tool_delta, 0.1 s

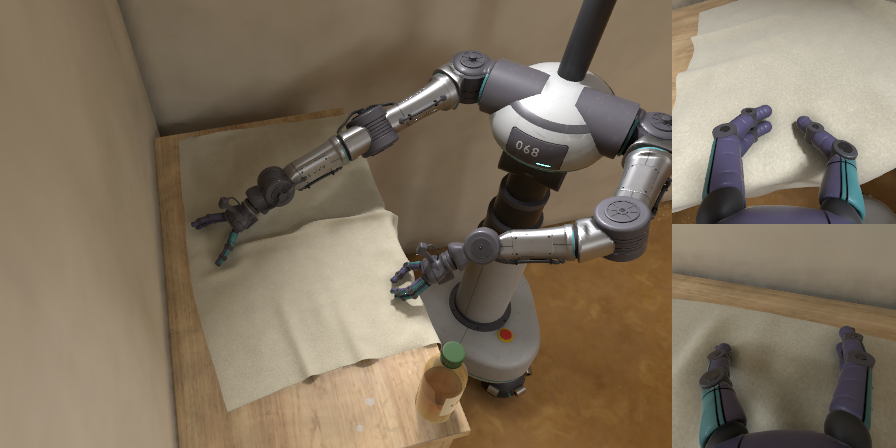R -244 899 666, -77 45 -45, -53 -7 85, 83, tips 0 -51 95, 8 49 97, -8 49 97. L 116 897 567, -84 53 -15, -4 21 98, 20, tips 0 16 96, 8 -15 97, -8 -15 97. Camera 1790, 0 78 62, 100 0 0

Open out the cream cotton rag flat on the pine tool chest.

R499500500500500500500t500501500i500500500m500498501 L498500501500500500500t500500500i500500500m500500500
